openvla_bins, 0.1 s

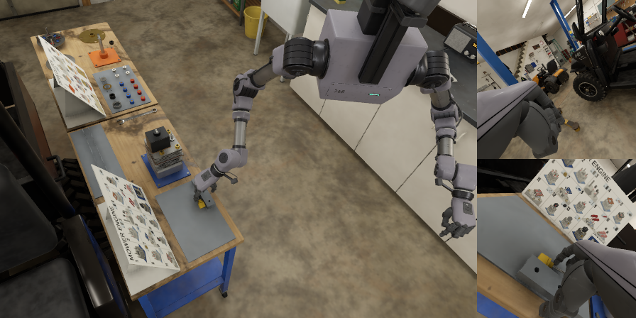R -152 154 1439, -15 56 82, -86 34 -39, 48, tips 15 3 125, 24 89 126, 5 43 74, -11 40 66, -27 38 59. L 728 266 1164, -24 82 53, 10 -52 85, 0, tips 21 -44 80, 20 -47 125, 5 -44 74, -11 -40 66, -27 -37 60. Base. Camera 1256, 9 -61 -78

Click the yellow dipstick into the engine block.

129 130 126 128 128 128 128 128 128 128 128 128 128 128 128 128 128 128 128 128 128 128 128 128 128 128 128 128 0 128 128 128 128 128 128 128 128 128 128 128 128 128 128 128 128 128 128
